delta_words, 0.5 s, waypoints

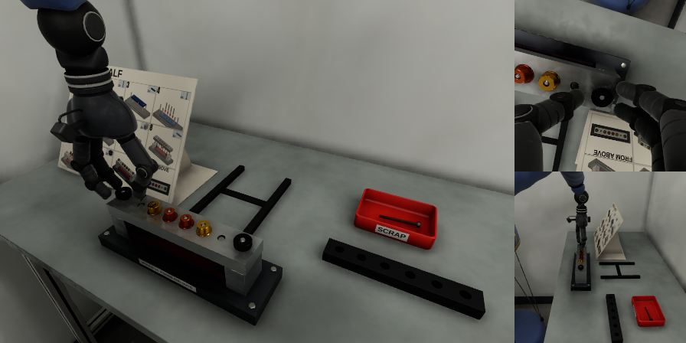R -247 307 432, 0 100 0, -96 0 29, 39, tips 0 -32 176, 15 29 178, -15 29 178. Base. Camera 435, 0 54 84, 100 1 0

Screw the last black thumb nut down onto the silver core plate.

R away 2 ccw 56 open 1t500500500i500500500m500500500 B500500500
